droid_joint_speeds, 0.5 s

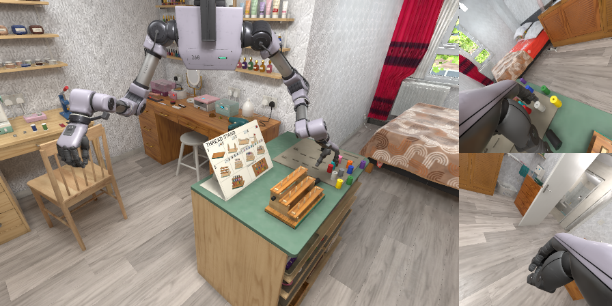R joints 11 25 104 18 -78 14, 530 -409 1058, 0 0 -100, 99 -14 0, 3, tips 15 37 125, 21 56 125, 5 55 125, -12 57 122, -30 57 109. L joints -28 41 99 9 -91 124, 206 582 899, -4 -4 -100, 40 -92 2, 96, tips 15 8 124, 25 -101 126, 5 -105 125, -11 -40 66, -27 -37 60. Torso joints 783. Base. Camera 1219 130 1510, -87 -3 -49, -4 100 2

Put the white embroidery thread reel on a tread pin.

[0.00, 0.00, 0.00, 0.00, 0.00, 0.00, 0.96, 0.000, 0.000, 0.000, 0.000, 0.000, 0.000, 0.000, 0.000, 0.000, 0.000, 0.000, 0.000, 0.000, 0.000, 0.000, 0.13, 0.07, -0.52, 0.30, 0.10, 0.38, 0.23, 0.000, -0.021, -0.001, -0.002, 0.015, -0.001, 0.000, 0.024, -0.001, 0.000, 0.000, 0.000, 0.000, -0.001, 0.002, 0.000, 0.000, 0.000, 0.000]
